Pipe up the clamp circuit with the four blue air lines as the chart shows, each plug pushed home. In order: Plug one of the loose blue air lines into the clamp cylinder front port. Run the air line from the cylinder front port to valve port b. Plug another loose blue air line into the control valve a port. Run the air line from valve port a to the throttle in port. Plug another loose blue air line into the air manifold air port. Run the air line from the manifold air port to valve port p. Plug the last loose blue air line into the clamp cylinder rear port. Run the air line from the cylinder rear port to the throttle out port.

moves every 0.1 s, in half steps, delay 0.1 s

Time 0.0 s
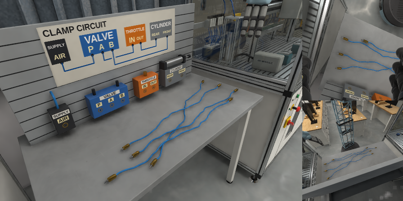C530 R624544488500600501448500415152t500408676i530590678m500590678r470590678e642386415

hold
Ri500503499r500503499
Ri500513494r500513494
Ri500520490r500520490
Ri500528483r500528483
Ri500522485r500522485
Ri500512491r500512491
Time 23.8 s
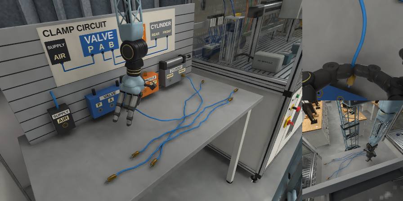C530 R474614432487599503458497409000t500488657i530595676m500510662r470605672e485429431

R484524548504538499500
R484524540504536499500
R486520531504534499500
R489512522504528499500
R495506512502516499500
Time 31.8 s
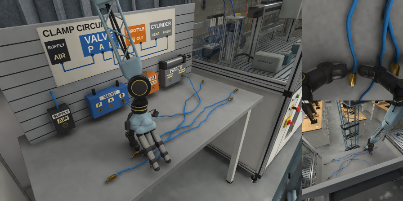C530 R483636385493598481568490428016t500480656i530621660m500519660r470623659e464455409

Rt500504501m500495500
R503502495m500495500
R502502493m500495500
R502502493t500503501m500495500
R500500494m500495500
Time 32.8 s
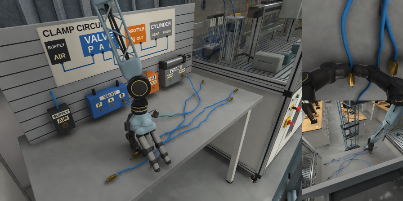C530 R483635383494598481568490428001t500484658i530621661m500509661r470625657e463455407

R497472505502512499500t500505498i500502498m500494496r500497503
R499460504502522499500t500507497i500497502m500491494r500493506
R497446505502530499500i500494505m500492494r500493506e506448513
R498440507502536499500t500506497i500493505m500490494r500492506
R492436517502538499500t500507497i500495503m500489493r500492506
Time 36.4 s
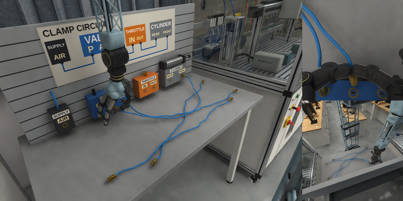C530 R457619438491599512422500438000t500486658i530595676m500508661r470594676e472436420

hold
hold
R497502505
R494502508
R492502508
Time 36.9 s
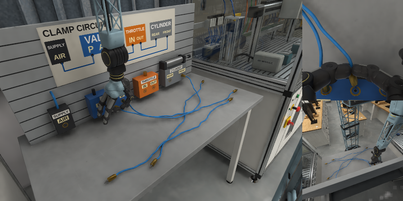C530 R457619439491599512421500438000t500486658i530594677m500508661r470595676e473436420

R491502507
R491504507
R492504508
R492502508
R493500506
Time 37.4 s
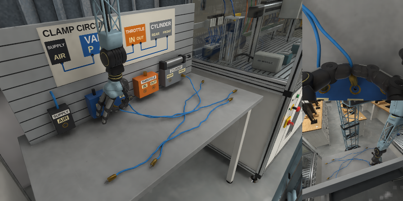C530 R455620441491599512421500438000t500486658i530594677m500508661r470595676e472437420

R492498500501496502500
R488498495503492503500
R486498494503490503500t500506497m500489494
R484500496503490503500t500507496m500488492
R482498509505486503500t500505497i500502499m500491494r500502499
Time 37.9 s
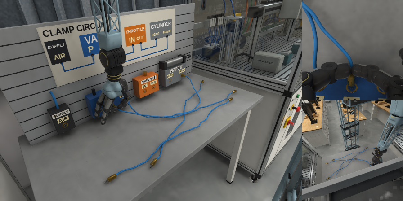C530 R453620441490599512424500435000t500486658i530594677m500507661r470595676e472437420

R479496522505484505500t500504498i500508496m500493496r500507496
R478496525503488503500i500512493r500512494
R476496527i500513493r500513493
R479498520i500510494r500510494
R480496518i500507496r500506496
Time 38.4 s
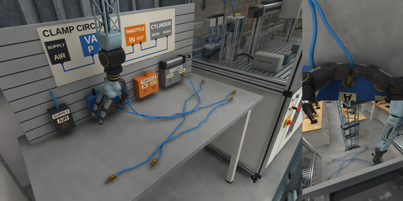C530 R451620443487598513430500429000t500485658i530605671m500508661r470606671e473438421

R491496505i500504497r500504497
R502496493i500503498r500503498
R504498491
hold
hold
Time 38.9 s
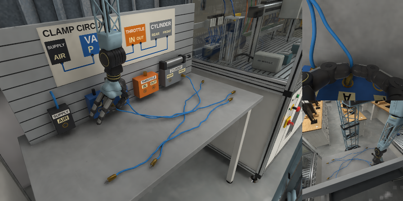C530 R451620442486598514430500428000t500484659i530613666m500507661r470613666e473437420

hold
R503500497t500504498i500501499m500496497r500502499
Rt500498499i500506496m500504498r500506496
R503502495t500492501i500510492m500513499r500509493
R505500495t500490499i500509492m500515499r500509493
R506486492m500513500
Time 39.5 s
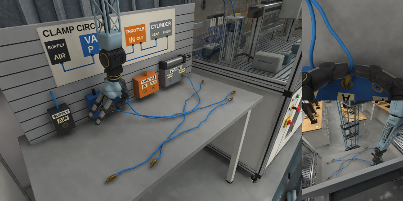C530 R451620441486598514430500428010t500481659i530621661m500514660r470620661e473437420

R512468492i500505496m500507500
R534454495500510500500m500502500
R563452501500520500500e527446522
R592460516501528502500i500504496
R612474529501532502500
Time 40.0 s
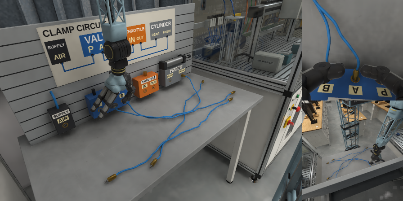C530 R460611440487598515424500435026t500474658i530623659m500524660r470623658e475429421

R618488538499532502500
R614494537499534502500i500504496
R613498535499534502500
R613498535501534502500
R614500537501534502500e594500561
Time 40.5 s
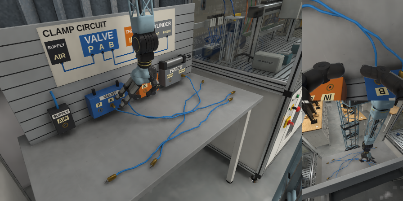C530 R486608448489598518410498457026t500474658i530622660m500523660r470623658e493425437

R615500534499534502500
R616502536499534502500i500504496
R616504538501534502500
R613504539501534502500i500503497
R611502540499534502500
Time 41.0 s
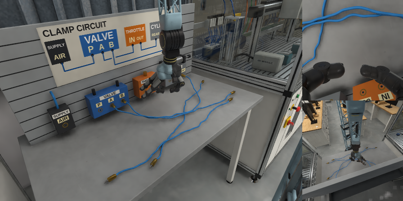C530 R516608458493598521401496486026t500474658i530622659m500523660r470623658e519425452

R609500542499534502500e609500532
R608500545501534502500i500503497e607502526
R607500541501534502500e610502521
R608500539501532502500e606500516
R613500539501534502500e607498512
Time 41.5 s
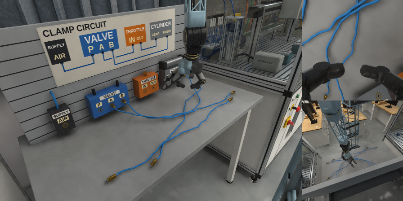C530 R547609469498598522402494519026t500474658i530621661m500523660r470623658e546426459

R613498539499534502500i500503497
R611500540499534502500
R609504542501534502500
R612502544501534502500i500503497
R614500543501534502500
